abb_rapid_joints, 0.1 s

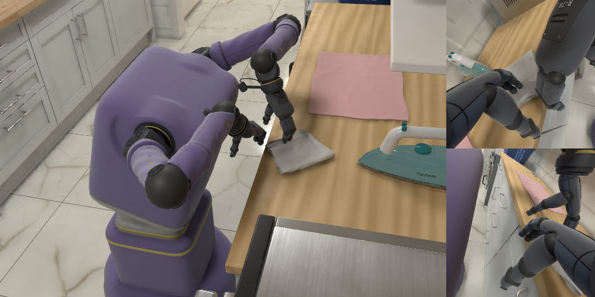R joints 145 55 -98 143 103 -52 42, 380 -104 915, -12 8 -99, 59 80 0, 80, tips 17 -8 105, 26 88 107, 7 88 107. L joints 132 14 -83 111 90 -80 63, 457 -40 941, -11 9 -99, -79 59 14, 75, tips 17 5 106, 26 -86 107, 7 -86 107. Torso joints 127. Camera 656 -1144 1730, -25 76 -61, 96 27 -6
T_ROB_R: MoveAbsJ [144.8,54.5,-98.4,143.4,102.6,-52.1,41.8], vmax, fine, tool0;
T_ROB_R: g_MoveTo 79.7;
T_ROB_R: Set_thumb [16.6,-7.5,105.3];
T_ROB_R: Set_index [26.3,87.8,106.5];
T_ROB_R: Set_middle [7.2,87.8,106.5];
T_ROB_L: MoveAbsJ [132.2,14.2,-83.2,111.0,90.2,-80.1,63.4], vmax, fine, tool0;
T_ROB_L: g_MoveTo 75.1;
T_ROB_L: Set_thumb [16.5,5.1,105.7];
T_ROB_L: Set_index [26.3,-85.6,106.7];
T_ROB_L: Set_middle [7.2,-85.6,106.7];
Set_torso [127.4];

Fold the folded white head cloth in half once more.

T_ROB_R: MoveAbsJ [144.5,54.6,-98.6,143.6,102.1,-52.0,41.9], vmax, fine, tool0;
T_ROB_R: Set_thumb [16.7,-7.1,105.9];
T_ROB_R: Set_index [26.3,88.3,106.7];
T_ROB_R: Set_middle [7.2,88.2,106.9];
T_ROB_L: MoveAbsJ [131.2,14.1,-84.0,111.9,88.8,-79.4,64.3], vmax, fine, tool0;
T_ROB_L: g_MoveTo 75.6;
T_ROB_L: Set_thumb [16.5,5.5,105.6];
T_ROB_L: Set_index [26.3,-85.5,107.1];
T_ROB_L: Set_middle [7.2,-85.8,106.8];
